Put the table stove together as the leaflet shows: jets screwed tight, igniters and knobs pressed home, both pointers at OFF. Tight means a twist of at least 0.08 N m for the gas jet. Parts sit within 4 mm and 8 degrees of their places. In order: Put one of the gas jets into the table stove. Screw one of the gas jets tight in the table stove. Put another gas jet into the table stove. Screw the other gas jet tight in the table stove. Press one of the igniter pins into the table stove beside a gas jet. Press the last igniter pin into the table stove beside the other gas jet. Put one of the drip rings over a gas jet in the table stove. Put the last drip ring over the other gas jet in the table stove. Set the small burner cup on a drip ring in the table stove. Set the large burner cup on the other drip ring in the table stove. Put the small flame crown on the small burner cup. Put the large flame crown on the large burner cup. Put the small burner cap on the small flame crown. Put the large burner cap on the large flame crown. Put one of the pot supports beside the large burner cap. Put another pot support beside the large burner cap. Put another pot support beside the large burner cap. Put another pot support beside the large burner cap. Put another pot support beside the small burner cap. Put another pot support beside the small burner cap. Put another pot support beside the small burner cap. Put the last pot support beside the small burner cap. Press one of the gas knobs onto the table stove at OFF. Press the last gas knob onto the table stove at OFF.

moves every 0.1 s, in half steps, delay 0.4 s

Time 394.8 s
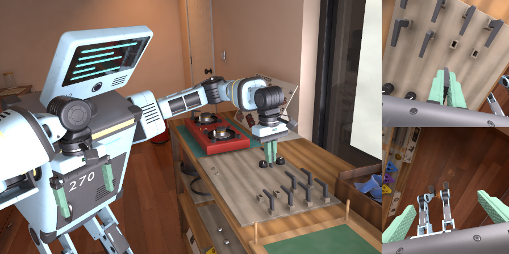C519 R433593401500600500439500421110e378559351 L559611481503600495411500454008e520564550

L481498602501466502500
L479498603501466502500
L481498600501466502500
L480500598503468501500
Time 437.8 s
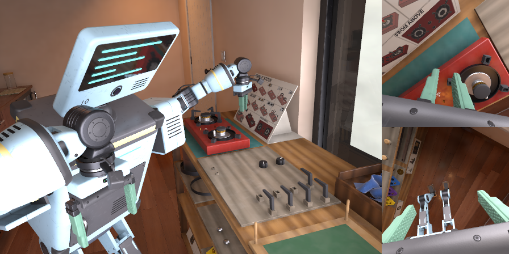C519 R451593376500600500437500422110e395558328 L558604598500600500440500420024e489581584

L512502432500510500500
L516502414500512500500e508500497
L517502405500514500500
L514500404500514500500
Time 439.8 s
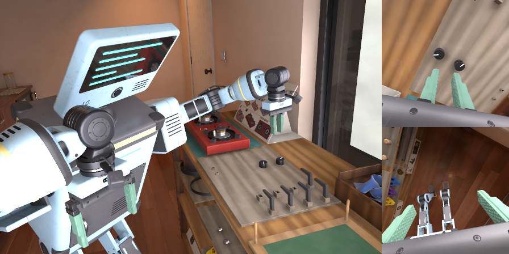C519 R451592376500600500437500422110e395558328 L579606515501600497412500453024e524579562

L531506408497514499500
L529510409497514499500
L523522415497514499500e528482437
L519540427497512499500
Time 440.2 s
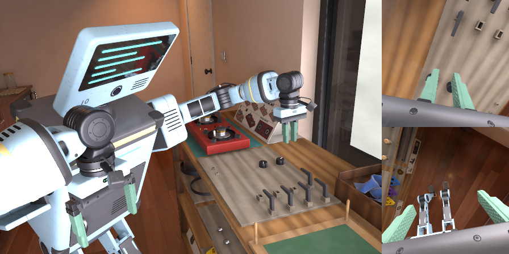C519 R451593376500600500437500422110e395558328 L585608495501600495407500464024e533574549

L514554457497508499500
L507562483
L502550499497500499500
L501530502
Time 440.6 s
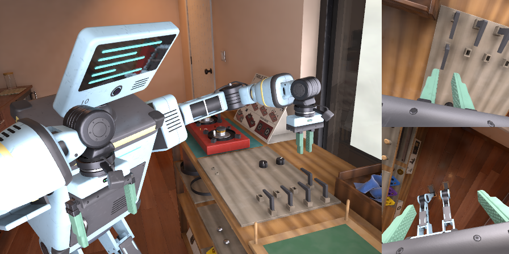C519 R451593376500600500437500422110e395558328 L590612476501600494403499474024e540571535

L501514502
hold
hold
hold
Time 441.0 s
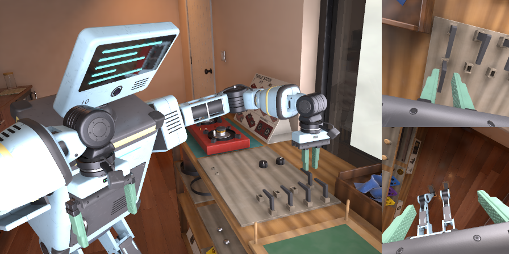C519 R451593376500600500437500422110e395558328 L592623473501600492403499477024e540573535

L500504500
L500510500
L502518499
L502524499e500498500
L502530499
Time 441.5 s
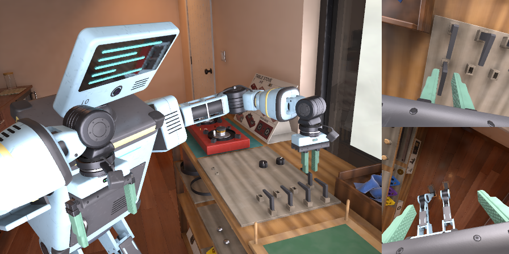C519 R451593376500600500437500422110e395558328 L592624473501600492403500476024e540574535

L501528497
L500528500
L502520499
L500514500
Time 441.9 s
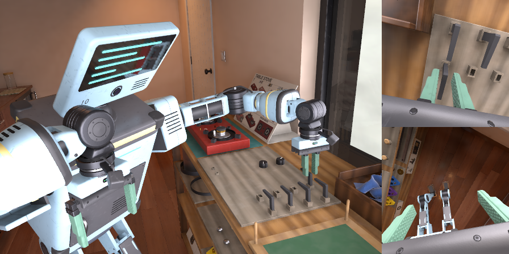C519 R451593376500600500437500422110e395558328 L592628473502600492403500476024e540574535

L499510498
hold
hold
hold
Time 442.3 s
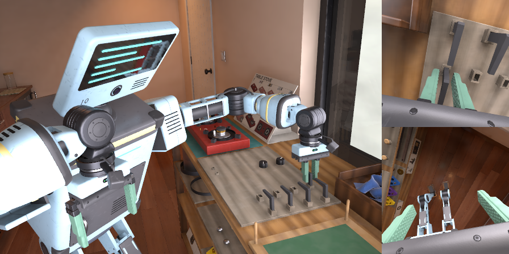C519 R451593376500600500437500422110e395558328 L592633472501600492403499477024e540575535

L500500500500500500476
hold
hold
hold
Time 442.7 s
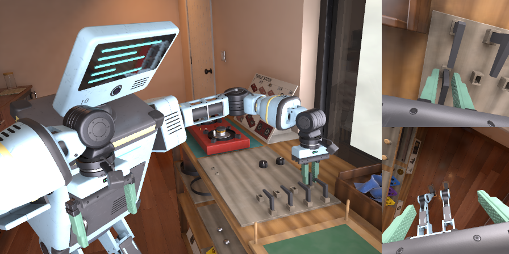C519 R451593376500600500437500422110e395558328 L592634472501600492403500476024e541575534

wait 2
L501480502
L498458507
L491432522502502499500
L481420541503506501500
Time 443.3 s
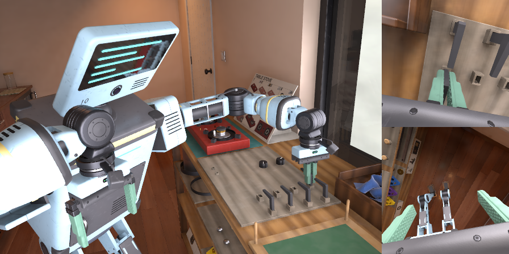C519 R451593376500600500437500422110e395558328 L592634472502600492403500476008e541575534

L472416552503510501500
L468422558504512501500
L463432564504512501500
L457446570505512502500
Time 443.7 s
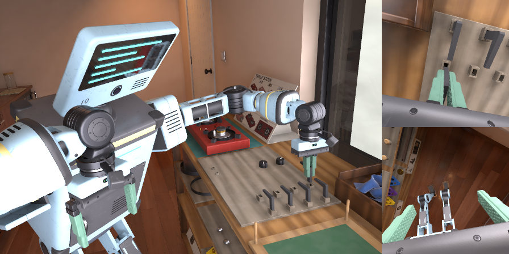C519 R451593376500600500437500422110e395558328 L591624475502600493403500478008e538572539

L454468580503512503500
L452488587503512501500
L449500588502514499500
L444502588503514501500
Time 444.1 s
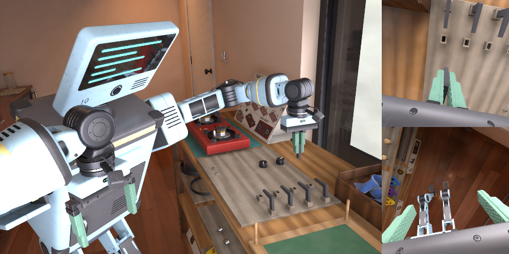C519 R451593376500600500437500422110e395558328 L585610486501600494401500485008e534570546

L446502587501512502500
L450500586501512502500
Re500502500 L456500573501512502500e451532541
L464500560503510501500e453512536
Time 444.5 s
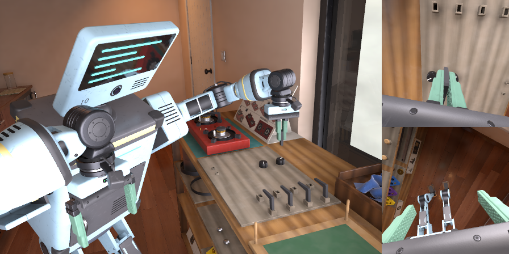C519 R451593376500600500437500422110e395558328 L573606507501600496400500495008e522578563

Re498496501 L466498554503508501500e453500534
Re498498501 L461496565500508500500e439496539
L452500579502510499500e426498541
Re502504499 L448496586502512499500e417496540
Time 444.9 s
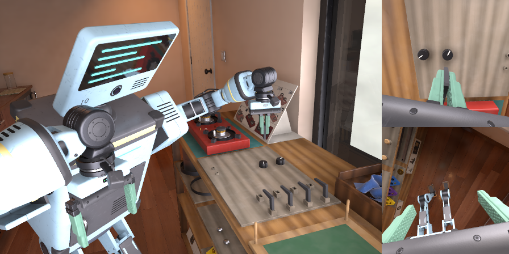C519 R451593376500600500437500422110e395558328 L563606523499600496400500504008e511585573

L451500588500514500500e417496534
L451502588501514502500e416498528
L451498588500512500500
L449502588502512499500e419500518
